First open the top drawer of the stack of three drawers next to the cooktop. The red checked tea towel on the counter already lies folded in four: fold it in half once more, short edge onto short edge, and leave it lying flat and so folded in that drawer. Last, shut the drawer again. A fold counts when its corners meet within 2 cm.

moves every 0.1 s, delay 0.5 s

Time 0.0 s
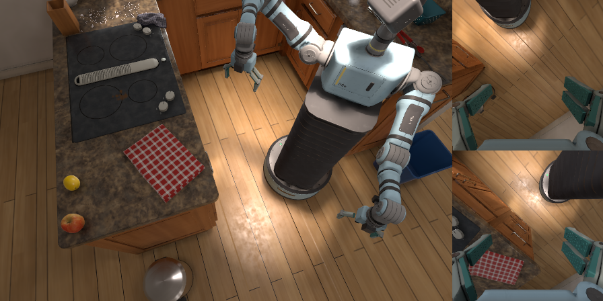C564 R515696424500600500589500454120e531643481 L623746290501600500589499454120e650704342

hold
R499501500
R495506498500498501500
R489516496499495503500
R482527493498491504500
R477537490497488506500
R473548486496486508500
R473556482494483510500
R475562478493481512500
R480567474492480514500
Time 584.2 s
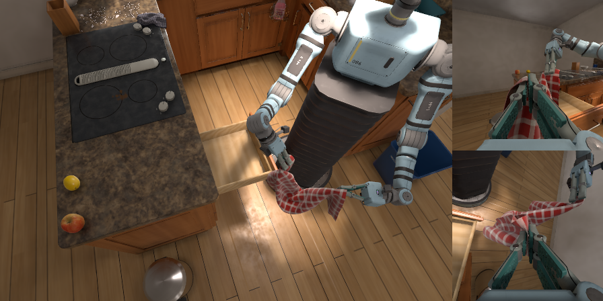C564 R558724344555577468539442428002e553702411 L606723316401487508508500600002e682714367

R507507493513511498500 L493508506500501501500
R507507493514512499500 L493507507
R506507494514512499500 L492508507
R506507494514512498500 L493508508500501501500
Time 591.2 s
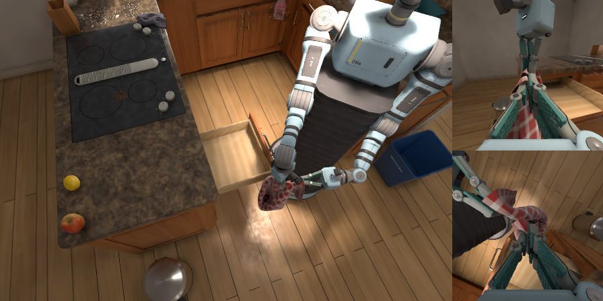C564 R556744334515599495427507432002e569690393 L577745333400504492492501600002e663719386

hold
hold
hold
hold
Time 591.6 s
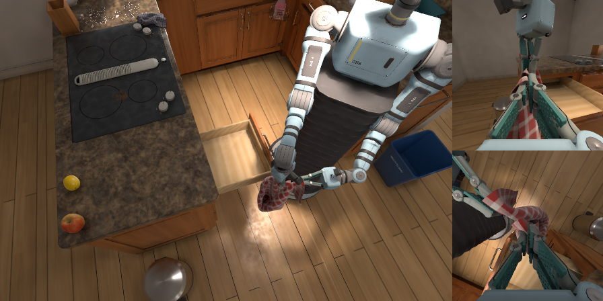C564 R556744334515599495427507432002e569690393 L577745333400504492492500600002e663719386

hold
hold
hold
hold
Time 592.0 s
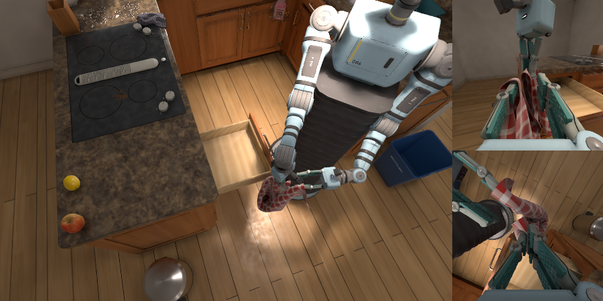C564 R556744334515599495427507432002e569690393 L577745333400504492492500600036e663719386

hold
hold
hold
hold
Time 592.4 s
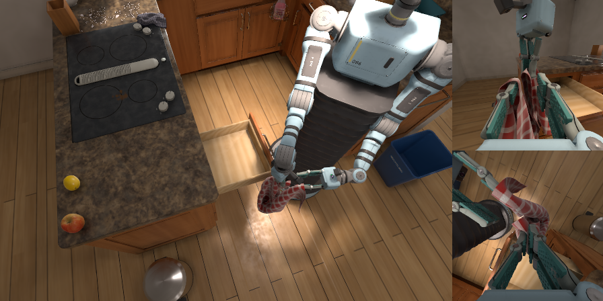C564 R556744334515599495427507432002e569690393 L577745333400504492492500600036e663719386

hold
hold
hold
hold
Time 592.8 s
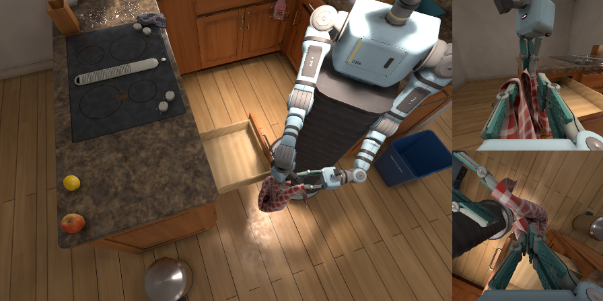C564 R556744334515599495427507432002e569690393 L577745333400504492492500600036e663719386

hold
hold
hold
hold
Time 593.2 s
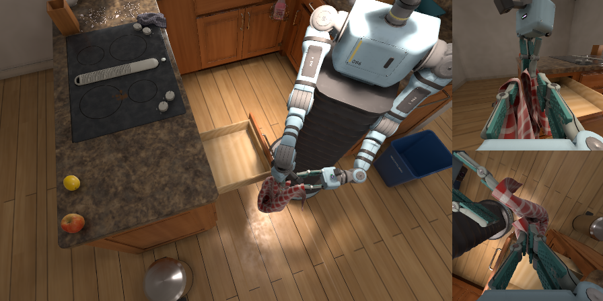C564 R556744334515599495427507432002e569690393 L577745333400504492492500600036e663719386

hold
hold
hold
hold
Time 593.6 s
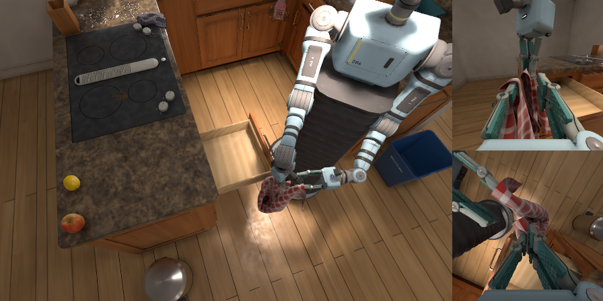C564 R556744334515599495427507432002e569690393 L577745333400504492492500600036e663719386

hold
hold
hold
hold
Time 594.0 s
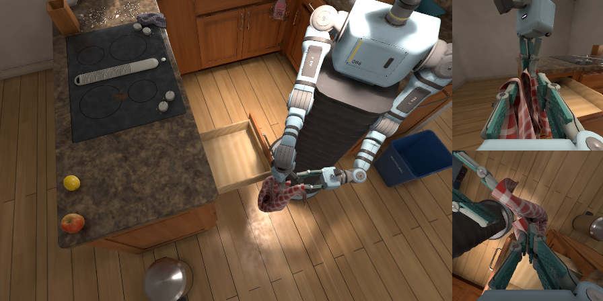C564 R556744334515599495427507432002e569690393 L577745333400504492492500600036e663719386

hold
hold
hold
hold
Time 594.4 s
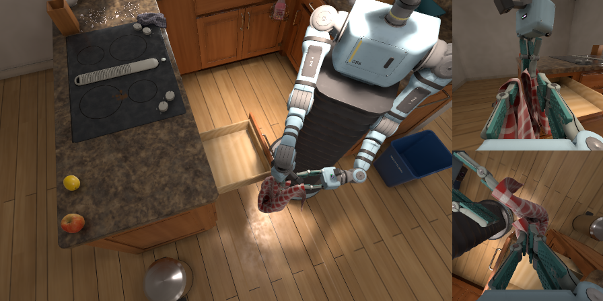C564 R556744334515599495427507432002e569690393 L577745333400504492492500600036e663719386

hold
hold
hold
hold
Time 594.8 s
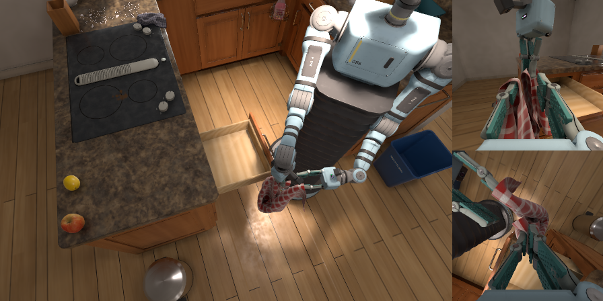C564 R556744334515599495427507432002e569690393 L577745333400504492492500600036e663719386

hold
hold
hold
hold
hold
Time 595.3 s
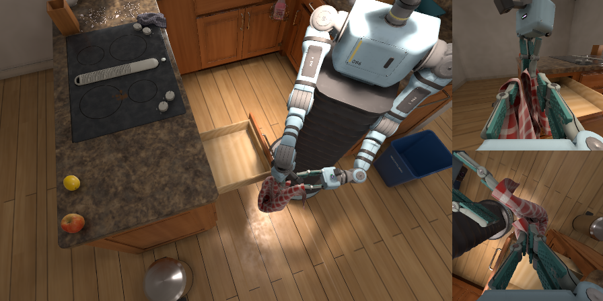C564 R556744334515599495427507432002e569690393 L577745333400504492492500600036e663719386

hold
hold
hold
R503500503500498501500 L497500500500500499500
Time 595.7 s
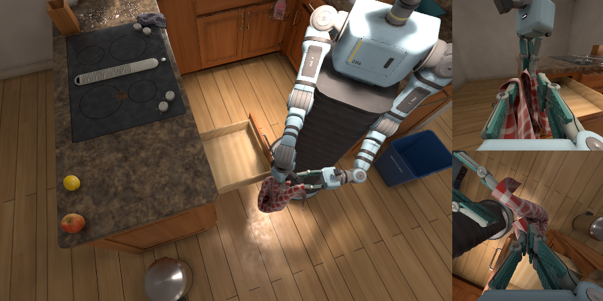C564 R556744334515599495427507432002e569690393 L577745333400504492492500600036e663719386

R506500505500497502500 L494500500500500498500
R507500506500497503500 L493499500500500498500
R507500506501497502500 L494499500500500498500
R505501505501498501500 L496499500
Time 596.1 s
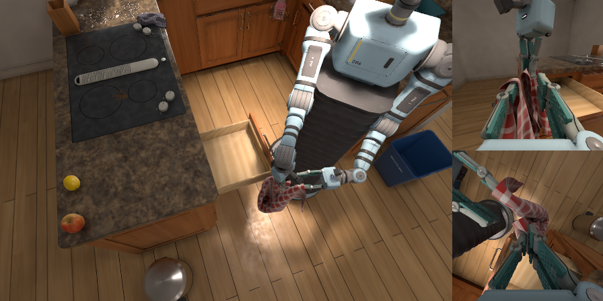C564 R556744334515599495427507432002e569690393 L577745333400504492492500600036e663719386

R502500502
hold
hold
hold
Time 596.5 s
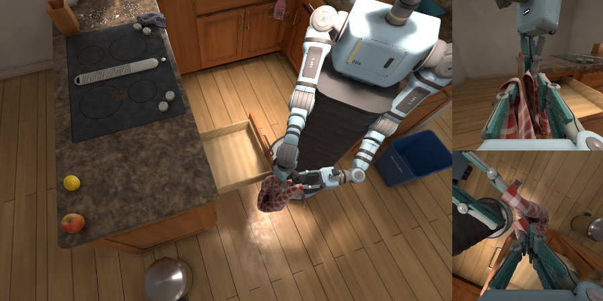C564 R558744335512599495429505430002e572693394 L575745333400506492492501600036e661719385

hold
hold
hold
hold
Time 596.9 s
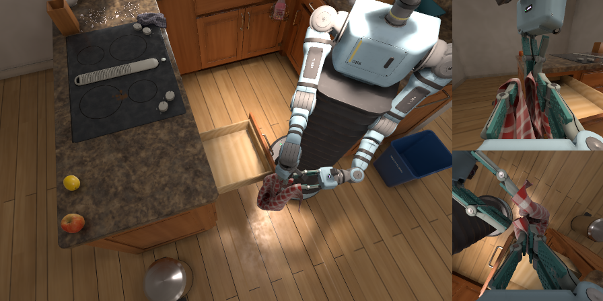C564 R559744336512599496430505428002e573694395 L574744333401507492492501600036e660718385

hold
hold
hold
hold
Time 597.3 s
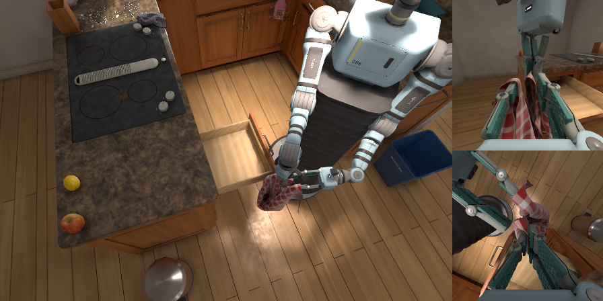C564 R559744336512599496430505428002e573694395 L574744333401507492492501600036e661718385

hold
hold
hold
hold
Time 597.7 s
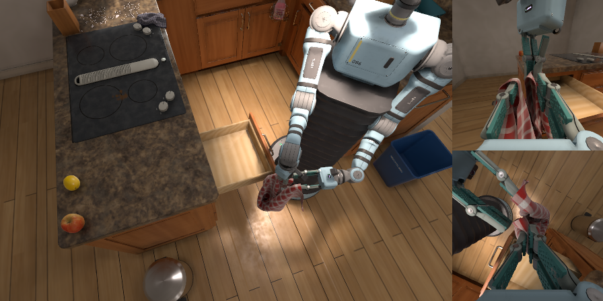C564 R559744336512599496430505428002e573694395 L574744333401507492492501600036e661718385

R502500500 L498499500
R504500500 L496499500
R506500500 L494499500
R506500500 L495499500
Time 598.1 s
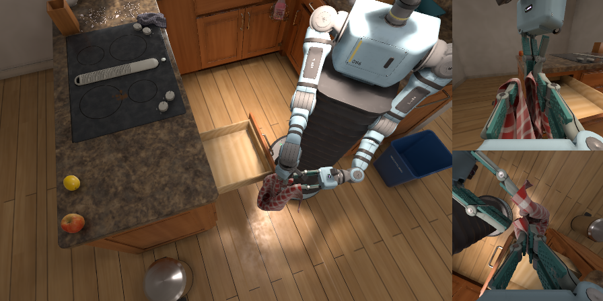C564 R559744336512599496430505428002e573694395 L574744333401507492492501600036e661718385

L497500500
hold
hold
hold
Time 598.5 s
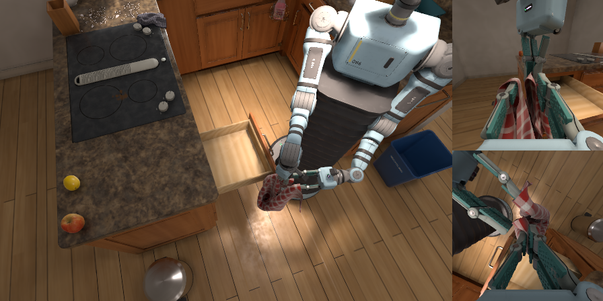C564 R560744336512599496430505428002e573694395 L573744333401507492492501600036e660718385

hold
hold
hold
hold
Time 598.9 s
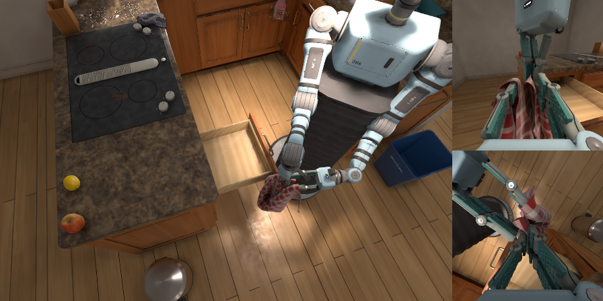C564 R562744336512599496430505428002e575695395 L571744333401507492492501600036e659718385

hold
hold
hold
hold
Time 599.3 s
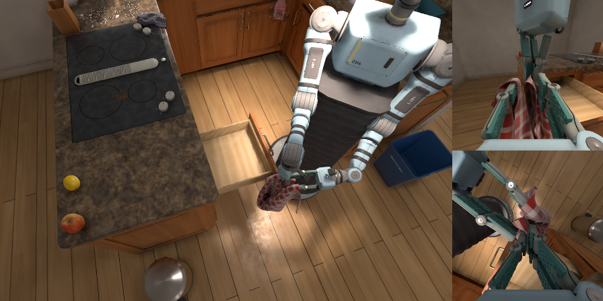C564 R562744336512599496430505428002e574695395 L571744333401507492492501600036e659718385

hold
hold
hold
hold
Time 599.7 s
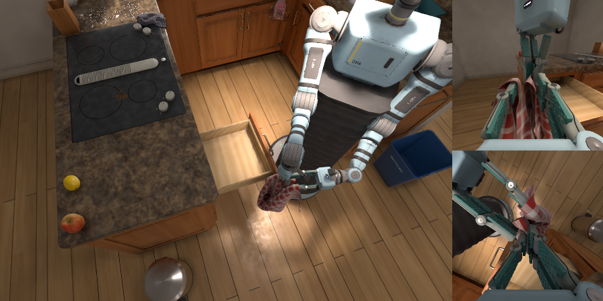C564 R562744336512599496430505428002e574695395 L571744333401507492492501600036e659718385

hold
R501497500
R502496500 L499500500
hold
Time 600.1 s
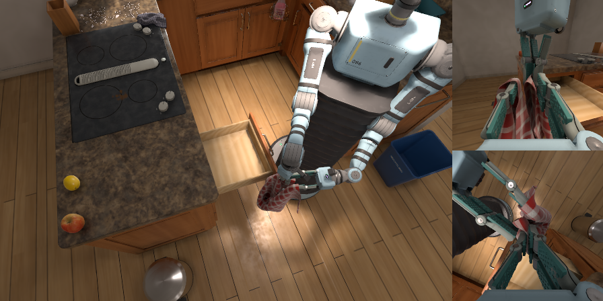C564 R562744336512599496430505428002e574695395 L571744333401507492492501600036e659718385

hold
hold
L500499500500500500464
hold
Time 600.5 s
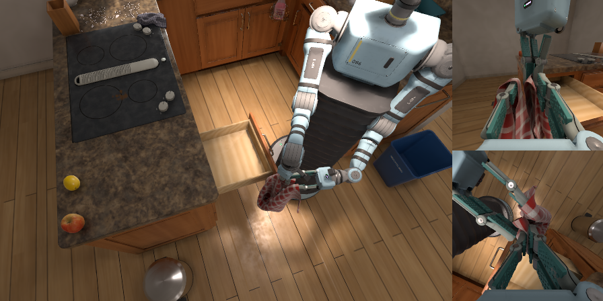C564 R562744336512599496430505428002e575695395 L571744333401507492492501600036e659718385

hold
hold
hold
hold
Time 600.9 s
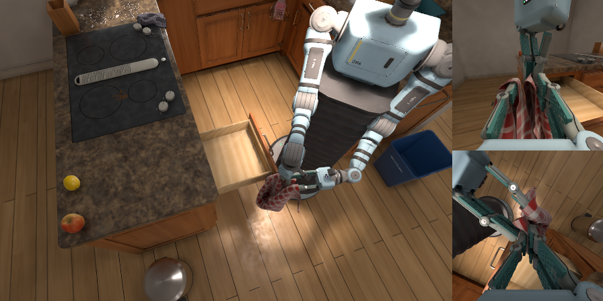C564 R562743336512599496430505428002e575695395 L571744333401507492492501600036e659717384

hold
hold
hold
hold
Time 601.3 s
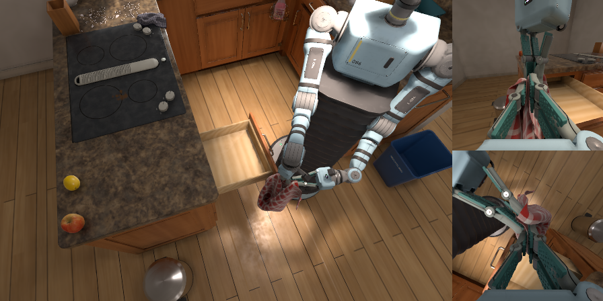C564 R562743336511599496430505428002e575695395 L571744333401507492492501600005e659717384

hold
hold
hold
hold
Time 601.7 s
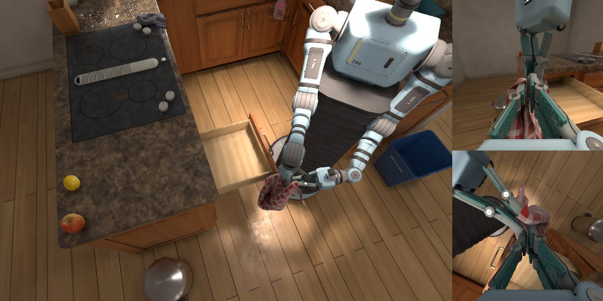C564 R562743336511599496430505428002e575695395 L571744333401507492492501600005e659717384

hold
hold
hold
R500499500500500500514
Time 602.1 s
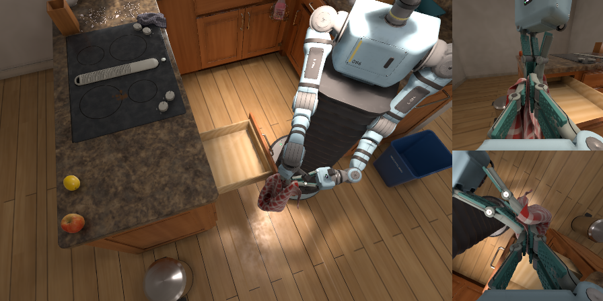C564 R562743336511599496431505428002e575695395 L571744333401507492492501600005e659717384

R500499500500500500509
hold
hold
hold
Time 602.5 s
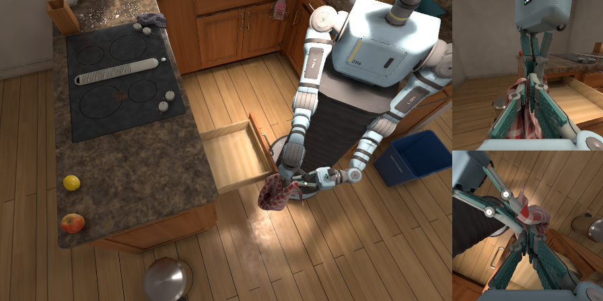C564 R562743336511599496431505428002e575695395 L571744333401507492492501600005e659717384

hold
hold
L500500500
hold
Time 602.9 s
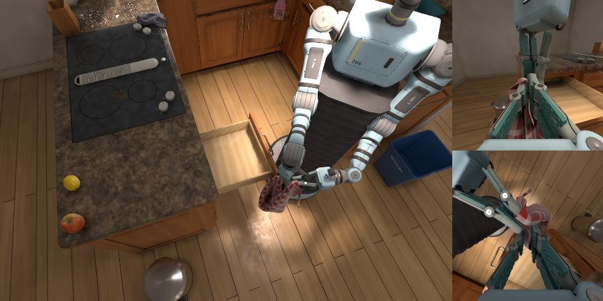C564 R562743336511599496431505428012e575694394 L571744333401507493493501600004e659717384

hold
hold
hold
hold
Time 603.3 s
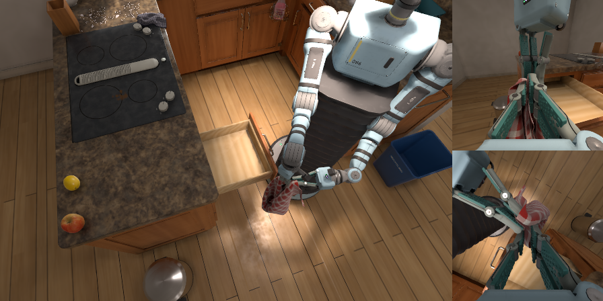C564 R562743336511599496430505428012e575694394 L571744333401507493493501600004e659717384

hold
hold
hold
hold
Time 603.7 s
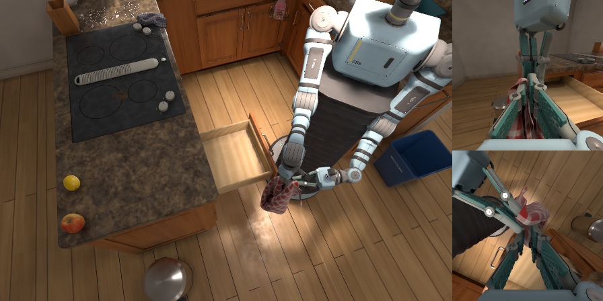C564 R562743336511599496430505428012e575694394 L571744333401507493493501600004e659717384

hold
hold
hold
hold
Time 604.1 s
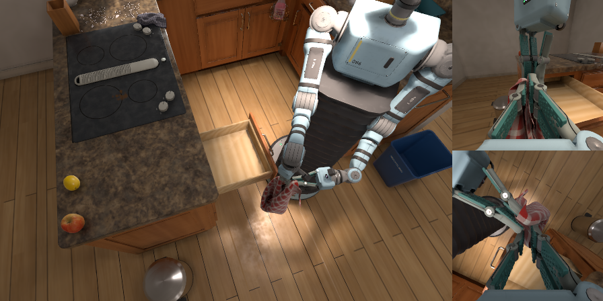C564 R562743336511599496430505428012e575694394 L571744333401507493493501600004e659717384

hold
hold
R498497502499500499500
R496494503499500498500
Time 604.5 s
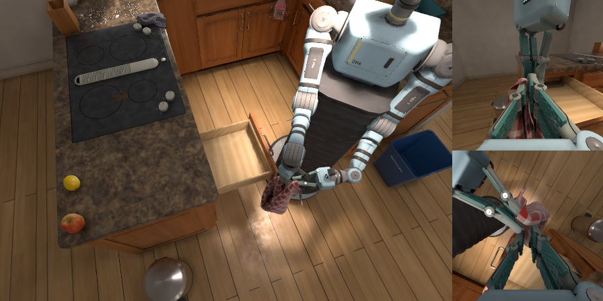C564 R562743336511599496430505428012e575694394 L571744333401507493493501600004e659717384

R494493503499499497500
R493493502499499496500
R492492503498499493500
R491491504496498490500
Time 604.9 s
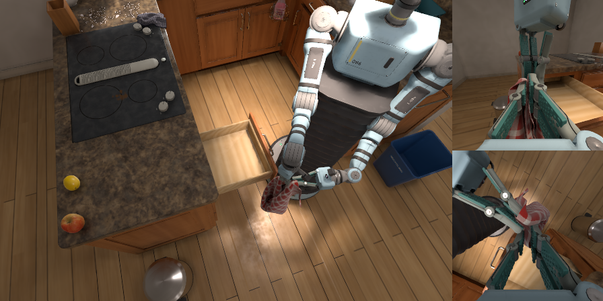C564 R562743336511599496430505428012e575694394 L571744333401507493493501600004e659717384

R488490504495498488500
R485489505495498487500
R482490506495498488500
R480493505494499490500
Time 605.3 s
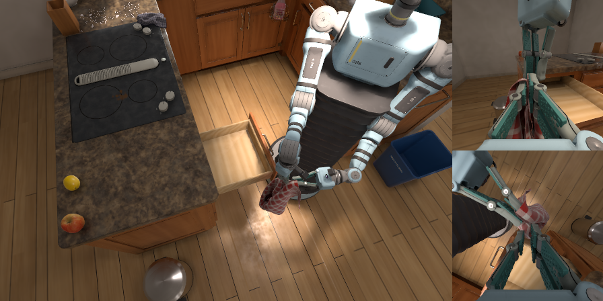C564 R560740337515599494431507428012e572695395 L571744333401507493493501600003e659717384

R476496505492500490500
R472497505490501490500
R470499505490502491500
R470501505490503492500
